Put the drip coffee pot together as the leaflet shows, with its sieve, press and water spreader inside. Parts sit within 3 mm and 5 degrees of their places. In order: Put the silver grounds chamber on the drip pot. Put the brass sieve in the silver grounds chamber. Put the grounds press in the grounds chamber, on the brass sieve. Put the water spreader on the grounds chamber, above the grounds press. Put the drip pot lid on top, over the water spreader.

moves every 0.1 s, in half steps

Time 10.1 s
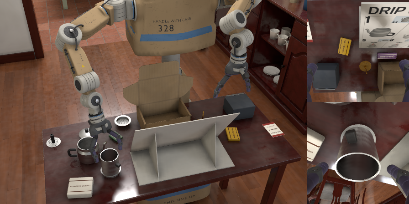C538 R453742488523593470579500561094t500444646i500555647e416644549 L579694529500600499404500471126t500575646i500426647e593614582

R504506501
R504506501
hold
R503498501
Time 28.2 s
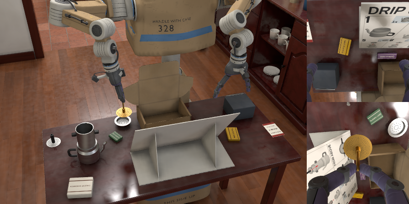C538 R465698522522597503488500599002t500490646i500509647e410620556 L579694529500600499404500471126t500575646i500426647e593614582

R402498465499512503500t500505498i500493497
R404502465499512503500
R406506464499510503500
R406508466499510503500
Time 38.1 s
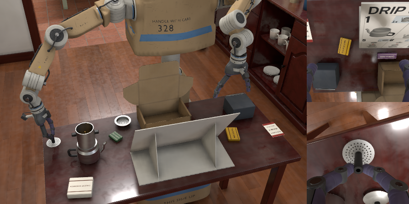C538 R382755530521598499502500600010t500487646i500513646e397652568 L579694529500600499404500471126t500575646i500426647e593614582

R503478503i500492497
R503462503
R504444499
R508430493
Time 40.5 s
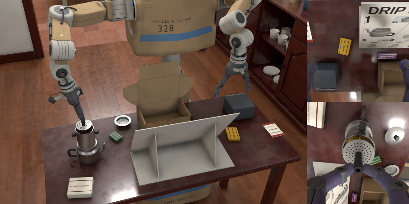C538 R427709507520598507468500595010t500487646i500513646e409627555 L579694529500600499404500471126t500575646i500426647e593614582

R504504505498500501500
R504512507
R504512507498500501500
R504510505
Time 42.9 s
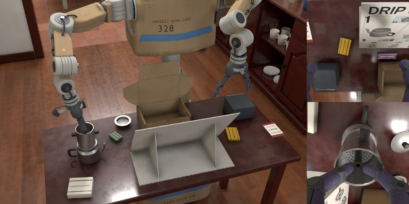C538 R428725508520598505468502595015t500484646i500516646e408635555 L579694529500600499404500471126t500575646i500426647e593614582

hold
Ri500502500
R503496503i500502500
R501486504
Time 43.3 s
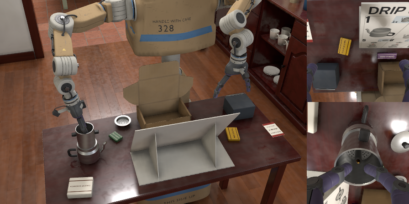C538 R428725508520598505468501595018t500483646i500518646e408635555 L579694529500600499404500471126t500575646i500426647e593614582

R501474504
R501462504t500499500i500499500
R501454504i500499500
R501452504
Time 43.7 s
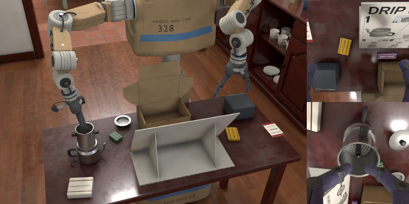C538 R428719508520598505468502595020t500482646i500518646e407632556 L579694529500600500404500471126t500575646i500426647e593614582

R503456503
R503472503
hold
hold
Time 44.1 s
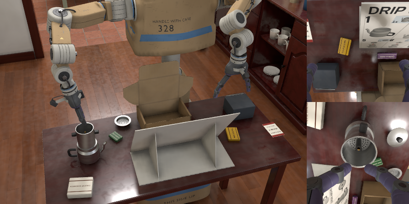C538 R428713508520598505468502595020t500482646i500518646e407630556 L579694529500600499404500471126t500575646i500426647e593614582

hold
R512504517501496497500t500488500i500512500
R525512532501492497500t500476500i500524500
R537512542503486495500t500466500i500534500
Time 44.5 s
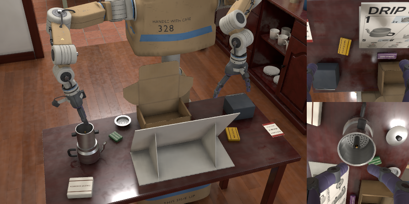C538 R429714509521598506467501594030t500476646i500523647e406630557 L579694529500600500404500471126t500575646i500426647e593614582

R546508550505482490500t500471500i500530500
R551512559506476487500t500482499
R550522568508474487500t500493499
R548534573508472487500e495510504
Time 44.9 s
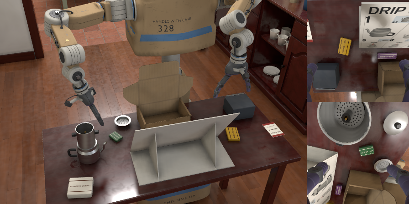C538 R440718522526596514451501587096t500443646i500556647e403633560 L579694529500600500404500471126t500575646i500426647e593614582

R543542578509474489500e497518503
R538552582508480491500e494526506
R534560583504488494500e491528510
R533566586503494495500e489532510
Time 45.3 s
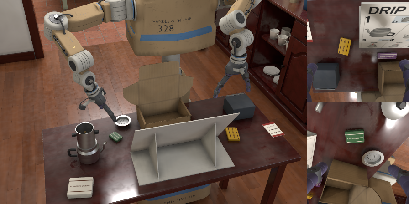C538 R448730539529593523438499579097t500443646i500557647e401637562 L579694529500600500404500471126t500575646i500426647e593614582

R532568584e494532506
R531572578e502532499
R530572570e507536496
R527566561e509540495
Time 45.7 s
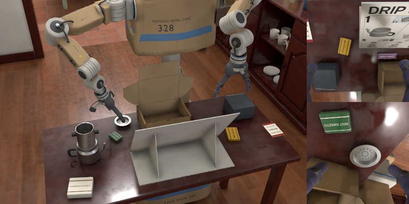C538 R455746555530592524437500578097t500443646i500557647e401644562 L579694529500600499404500471126t500575646i500426647e593614582

R520554548e508538497
R515542533
R511534521
R506518511
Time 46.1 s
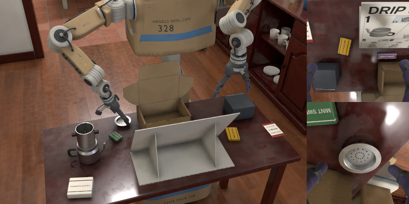C538 R458756562530592524438500578097t500443646i500557647e403651561 L579694529500600499404500471126t500575646i500426647e592614582

hold
hold
hold
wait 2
R500496500
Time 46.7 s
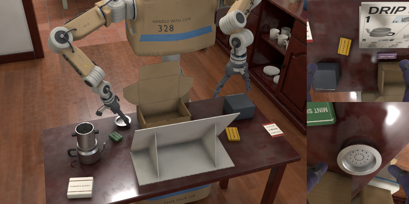C538 R459757562530592524438500578097t500443646i500557647e403652561 L579694529500600499404500471126t500575646i500426647e592614582

hold
hold
hold
R501500504
R503504508
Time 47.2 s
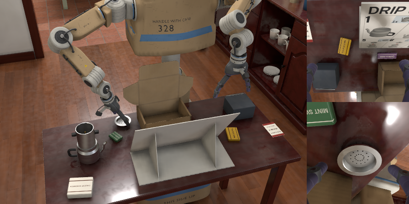C538 R458757562530592524438500578097t500443646i500557647e403652561 L579694529500600499404500471126t500575646i500426647e592614582

R503506509
R503506508
R504508505
R504508505
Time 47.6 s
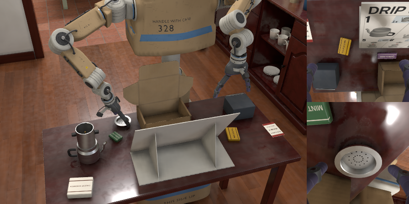C538 R459759563530592524438500578097t500443646i500557647e404653561 L579694529500600499404500471126t500575646i500426647e592614582

R504506505
R504506507
R506508506
R506508504
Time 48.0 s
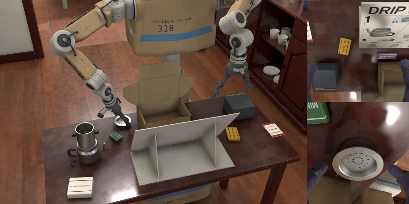C538 R460762564530592524438500578097t500443646i500557647e405654560 L579694529500600499404500471126t500575646i500426647e592614582

R503504503
R501500504
hold
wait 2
R500498500t500507500i500496500
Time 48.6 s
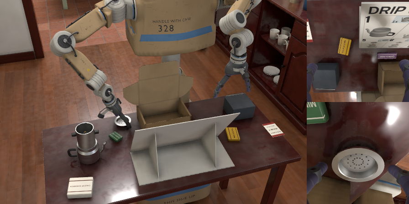C538 R460762564530592524438500578097t500443646i500557647e405655560 L579694529500600499404500471126t500575646i500426647e592614582

hold
R500498500i500495500
Ri500495500
Ri500495500
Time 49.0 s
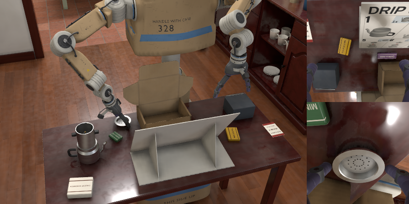C538 R460762564530592524438500578085t500450646i500551647e406655560 L579694529500600499404500471126t500575646i500426647e592614582

Rt500496500i500495500
Ri500495500
Rt500496500i500495500
Ri500495500
Ri500495500
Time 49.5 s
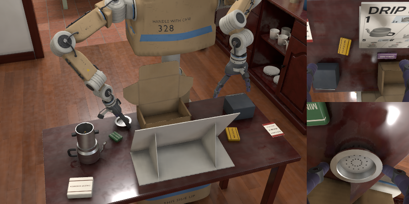C538 R460762564530592524438500578083t500446646i500545647e406655560 L579694529500600499404500471126t500575646i500426647e592614582

Ri500495500
Ri500495500
Ri500495500
Ri500495500
Rt500507500i500497499
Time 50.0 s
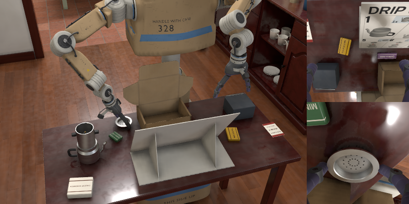C538 R460762564530592524438500578079t500444646i500540647e406655560 L579694529500600499404500471126t500575646i500426647e592614582

Rt500511500i500493499
Ri500493499
Rt500509500i500489499
Ri500489499
Ri500490499
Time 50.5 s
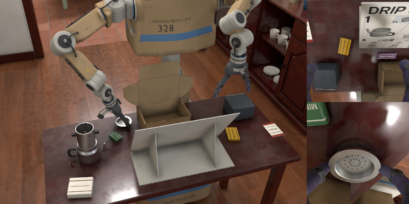C538 R460762564530592524438500578076t500448646i500541646e406655560 L579694529500600499404500471126t500575646i500426647e592614582

R503486501
R503472501
R500456500
R500442494
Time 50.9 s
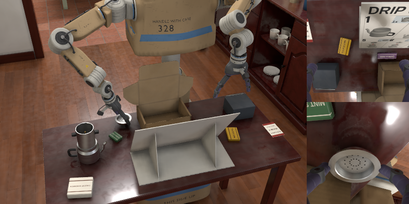C538 R460756564530592523438500578076t500448646i500541646e404653561 L579694529500600500404500471126t500575646i500426647e592614582

R499432477
R495428460
R492424444
R487424435
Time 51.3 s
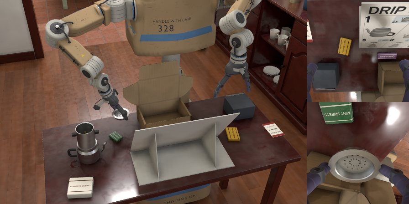C538 R458743556530592523438501578076t500448646i500541646e400645563 L579694529500600500404500471126t500575646i500426647e592614582

R482422428e507462489
R478426429e512462485
R473428427501502502500
R469434428501504502500
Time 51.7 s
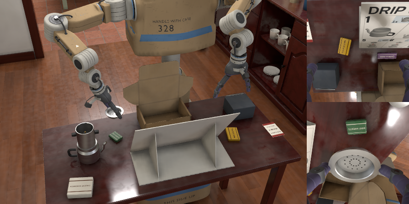C538 R453726538530592523439500579076t500448646i500541646e401638561 L579694529500600500404500471126t500575646i500426647e593614582

R466436429500508500500
R462440431500514500500
R455444429501520502500
R452454432501524502500e528472476
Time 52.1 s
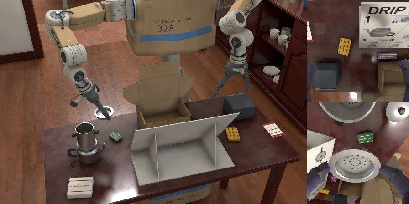C538 R444714522533592520449500586076t500448646i500541646e404633559 L579694529500600499404500471126t500575646i500426647e593614582

R447468437499524503500e530476475
R442478441499524503500e533484472
R445496455499520503500
R451510466499516503500
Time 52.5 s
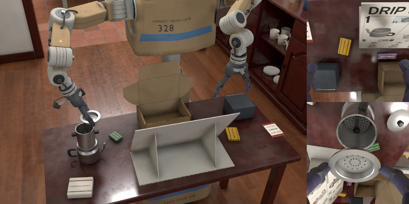C538 R433711511536592515462500592076t500448646i500541646e410629554 L579694529500600499404500471126t500575646i500426647e593614582

R461522479499512503500
R475526489498508501500
R489518497498506501500
R497506503
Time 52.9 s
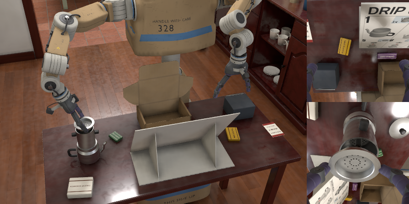C538 R427716507537592512469500595076t500448646i500541646e413633551 L579694529500600499404500471126t500575646i500426647e593614582

hold
hold
hold
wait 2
R504496507
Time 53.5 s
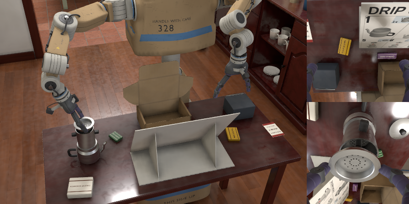C538 R427716507536592512469500595076t500448646i500541646e412633552 L579694529500600499404500471126t500575646i500426647e593614582

hold
hold
hold
R501498508
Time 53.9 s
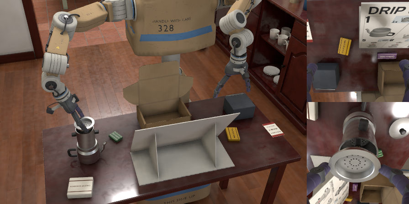C538 R427716508536592512469500595076t500448646i500541646e412633552 L579694529500600499404500471126t500575646i500426647e593614582

R499500511
R497504509
R498506507
R500506506
